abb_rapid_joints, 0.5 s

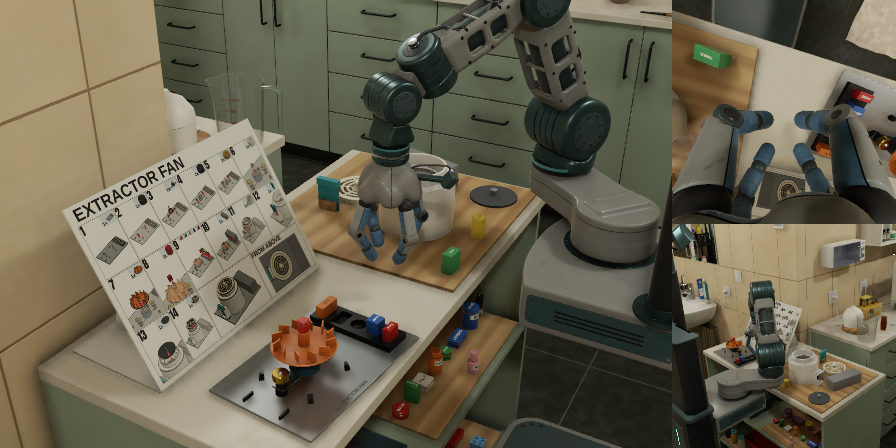R joints 39 -99 17 107 0 56 -1, 377 213 104, 1 0 -100, 49 87 1, 43, tips 0 -31 158, 31 0 158, 0 31 157, -31 0 157. Torso joints 523. Base. Camera -175 1287 797, 46 -75 -47, -86 -51 -1
MoveAbsJ [39.1,-98.6,16.8,107.0,0.3,55.8,-1.3], vmax, fine, tool0;
g_MoveTo 43.2;
Set_thumb [0.0,-31.1,157.7];
Set_index [30.9,0.0,157.5];
Set_middle [0.0,31.1,157.4];
Set_ring [-30.6,0.0,157.3];
Set_torso [522.6];
Set_base [0.0,0.0,0.0];

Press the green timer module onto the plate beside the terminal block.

MoveAbsJ [49.3,-105.1,2.6,124.4,-0.7,53.1,-22.1], vmax, fine, tool0;
g_MoveTo 43.4;
Set_thumb [0.0,-31.2,157.7];
Set_index [30.7,0.0,157.0];
Set_middle [0.0,30.6,157.4];
Set_ring [-30.7,0.0,157.2];
